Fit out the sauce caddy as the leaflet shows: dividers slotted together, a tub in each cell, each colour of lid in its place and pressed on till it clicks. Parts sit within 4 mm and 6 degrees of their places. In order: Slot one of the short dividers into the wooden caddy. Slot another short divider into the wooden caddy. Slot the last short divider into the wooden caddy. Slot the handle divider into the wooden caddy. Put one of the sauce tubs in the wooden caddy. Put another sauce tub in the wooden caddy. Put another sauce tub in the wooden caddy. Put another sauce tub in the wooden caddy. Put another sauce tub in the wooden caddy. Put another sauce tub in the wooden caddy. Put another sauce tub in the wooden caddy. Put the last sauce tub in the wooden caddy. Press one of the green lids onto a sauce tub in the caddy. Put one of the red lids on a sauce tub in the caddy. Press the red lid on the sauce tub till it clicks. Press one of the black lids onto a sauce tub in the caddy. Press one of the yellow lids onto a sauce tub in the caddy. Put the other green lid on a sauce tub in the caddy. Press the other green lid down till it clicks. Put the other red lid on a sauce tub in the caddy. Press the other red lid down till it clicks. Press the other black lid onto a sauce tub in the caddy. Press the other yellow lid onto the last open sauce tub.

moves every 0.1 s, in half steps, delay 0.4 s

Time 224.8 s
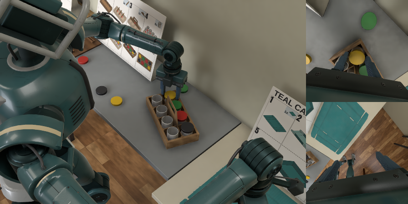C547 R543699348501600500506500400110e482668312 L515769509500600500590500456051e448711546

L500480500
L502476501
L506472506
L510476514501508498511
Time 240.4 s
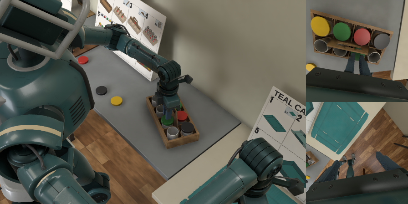C547 R543699348501600500506500400110e482668312 L509762478500600500532500405014e460717535

L447502578499500502536
L446504580
L447504578500500500500
L447502578
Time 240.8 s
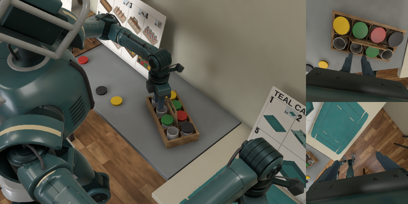C547 R543699348501600500506500400110e482668312 L501759490500600500532500405031e452711544

L446502577
L444502573
L440502571
L437504571
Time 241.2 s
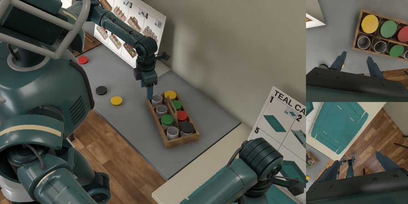C547 R543699348501600500506500400110e482668312 L489760508500600500532500405062e435698556

L436504570
L435504567
L432506565e471420483
L432506565
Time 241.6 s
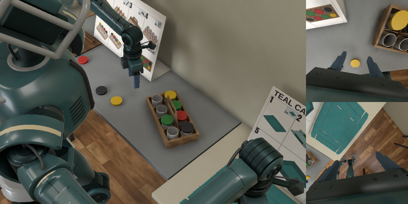C547 R543699348501600500506500400110e482668312 L476761524500600500532500405062e421676561

L432506565
L432508565
L430510564
L430510564502500501500
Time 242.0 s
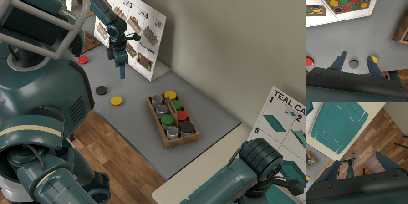C547 R543699347501600500506500400110e482668312 L462762538500600500532500405062e414655558

L430508564
L431506562
L430506564
L433508561
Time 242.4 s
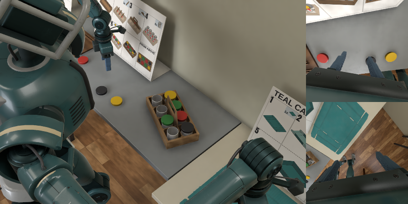C547 R543699348501600500506500400110e482668312 L448763550500600500532500405062e411644554

L439508555
L446508548
L456514540
L468524529
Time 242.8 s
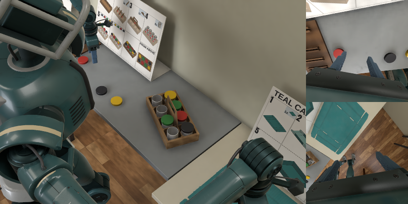C547 R543699348501600500506500400110e482668312 L431765566499600500533500405062e408641552

L482526517
L491522510
L495512504
hold
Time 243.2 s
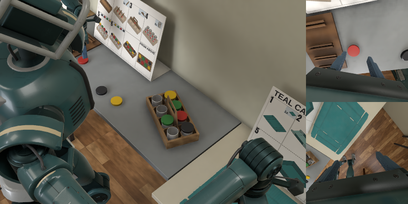C547 R543699348501600500506500400110e482668312 L420768575500600500532500405062e400645552

L500500500
hold
hold
L502506501
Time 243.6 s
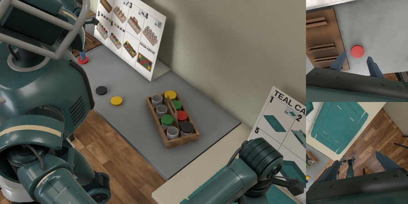C547 R543699348501600500506500400110e482668312 L418772577499600500532500405062e399649554

L503512499
L503518499
L503522499
L503524499499500497500
L500522500
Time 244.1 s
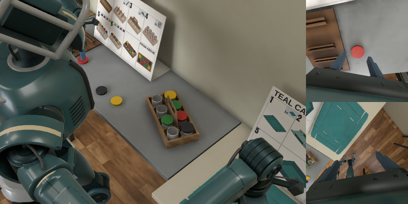C547 R543699348501600500506500400110e482668312 L419773577499600500532501405062e400649554

L500518500
L502514501
hold
hold
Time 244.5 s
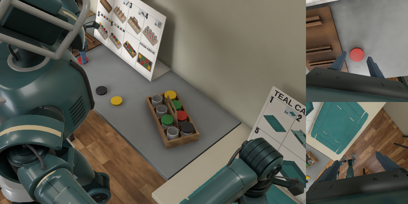C547 R543699348501600500506500400110e482668312 L419777577500600500532500405062e401653555

hold
L500500500500500500481
hold
hold
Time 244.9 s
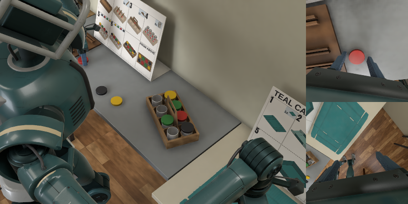C547 R543699348501600500506500400110e482668312 L419780577500600500532500405062e402655556

hold
hold
hold
L500500500500500500496
hold
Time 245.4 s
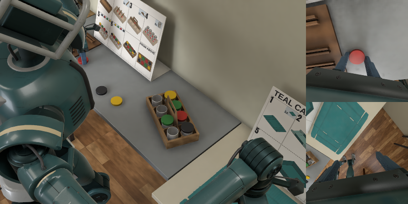C547 R543699348501600500506500400110e482668312 L419780577500600500532500405047e402655556

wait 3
L500488500
L501476498
L501462498
L505452496
L522452478
L543460461
L557474447
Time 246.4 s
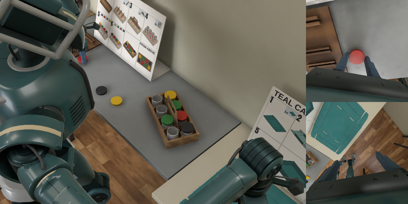C547 R543699348501600500506500400110e482668312 L419777577500600500532500405047e401653555

L567484439
L569490438
L567490437
L567490437
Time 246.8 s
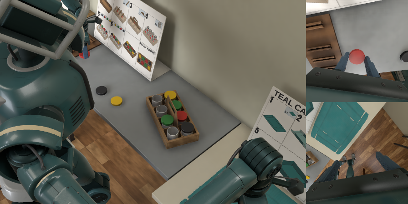C547 R543699348501600500506500400110e482668312 L424768573500600500532500405047e401645552

L570490436500500500500e512516511
L569490438
L569490440
L567490439
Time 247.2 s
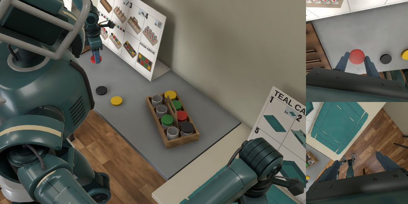C547 R543699348501600500506500400110e482668312 L437765562500600500532500405047e411641553

L566488438
L567486437
L567488437
L564490437
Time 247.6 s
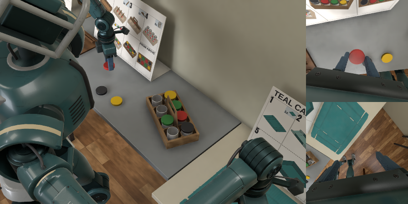C547 R543699348501600500506500400110e481668312 L454762546500600501532501405047e413645556

L562490433
L561488430
L560488432
L559488434
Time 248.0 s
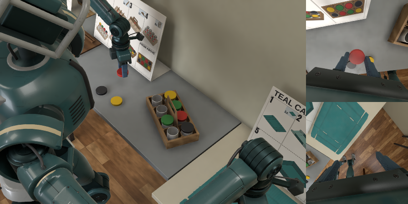C547 R543699348501600500506500400110e481668312 L469759533500600501532501405047e416658559

L559486431
L557486430
L555486429
L553488432
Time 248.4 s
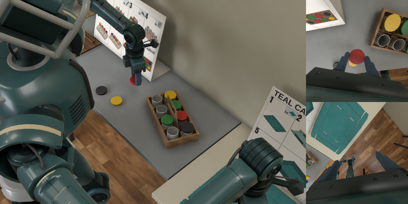C547 R543699348501600500506500400110e481668312 L482757518500600500532500405047e424681561

L550492437
L540504452
L530514467
L518520481
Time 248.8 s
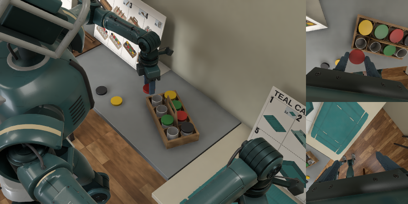C547 R543699348501600500506500400110e481668312 L493754505500600500532500405047e439703553

L507522493
L501516498
hold
hold
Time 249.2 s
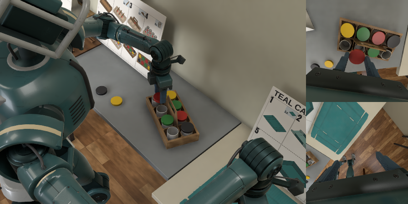C547 R543699348501600500506500400110e481668312 L503754493500600501532501405047e451712544

L500500500499500502500
hold
hold
hold
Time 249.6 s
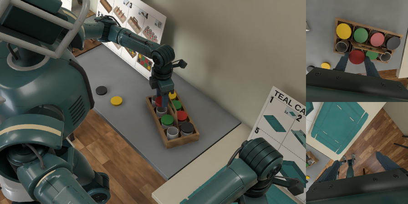C547 R543699348501600500506500400110e481668312 L505757491500600500532500405047e451713543

L502508501
L503518499
L503528499501500498500
L503530499
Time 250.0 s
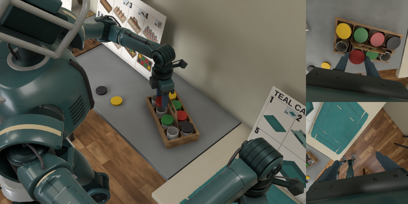C547 R543699348501600500506500400110e481668312 L505757491499600500532500405047e451713543

L502528501
L500522500
L499512502
hold
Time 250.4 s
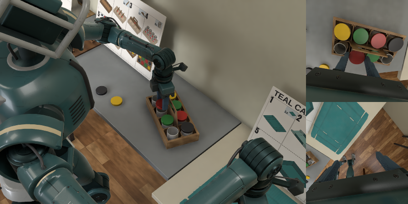C547 R543699348501600500506500400110e481668312 L505762491500600500532500405047e451714542

hold
hold
hold
hold
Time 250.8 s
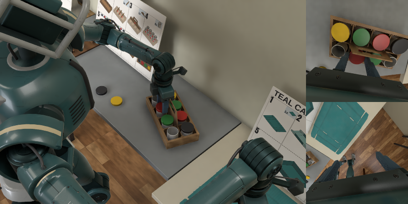C547 R543699348501600500506500400110e481668312 L505765491500600500532500405047e450716542

L500502500
hold
L501502498
L501502498
L502504501498500499500
hold
L500502500
hold
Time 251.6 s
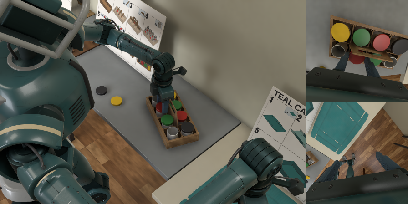C547 R543699348501600500506500400110e481668312 L505766491500600501532500405047e450716542

L498502499
L500504500
L500500500
hold
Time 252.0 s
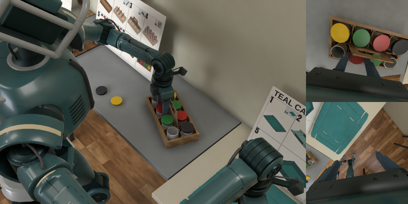C547 R543699348501600500506500400110e481668312 L506766491501600500532500405047e449716542

hold
hold
hold
hold
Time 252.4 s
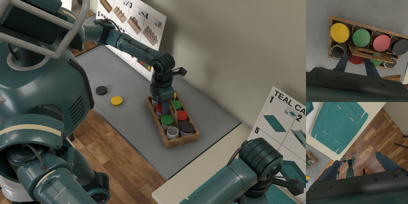C547 R543699348501600500506500400110e481668312 L506767491501600500532500405047e450716542

hold
hold
L500498500
L498498499
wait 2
L500502500
hold
L500502500
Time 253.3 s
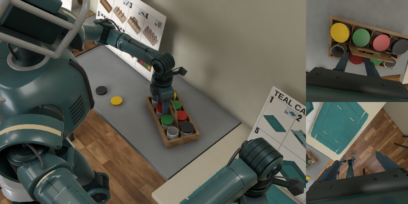C547 R543699348501600500506500400110e481668312 L506766491501600500532500405047e449716542

L500502500
L500502500
L500502500
L500502500
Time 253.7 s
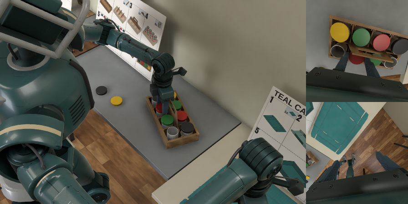C547 R543699348501600500506500400110e481668312 L505766491501600500532500405047e449716542

hold
hold
hold
L500500500500500500514
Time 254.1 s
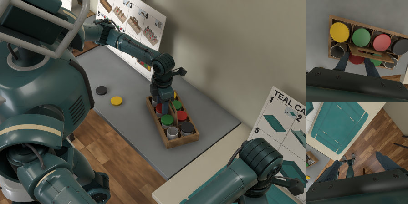C547 R543699348501600500506500400110e481668312 L505767491501600500532500405047e449716542

L500500500500500500505
hold
hold
hold
L500496500
